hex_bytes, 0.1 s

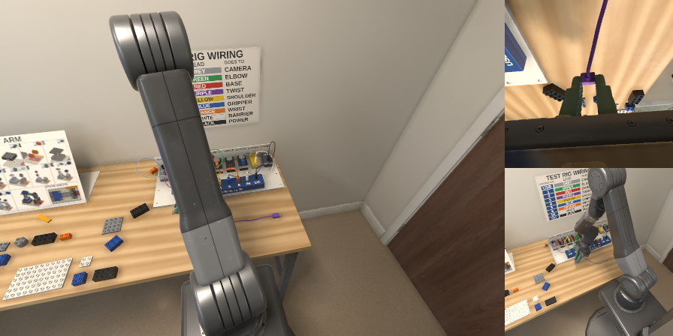R -266 655 471, -47 87 -15, 25 -3 -97, 16. Base. Head -12 44. Camera 755, 0 70 72, 100 0 0

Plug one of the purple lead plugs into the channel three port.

88776C7A48019A6811FFB800800800800800
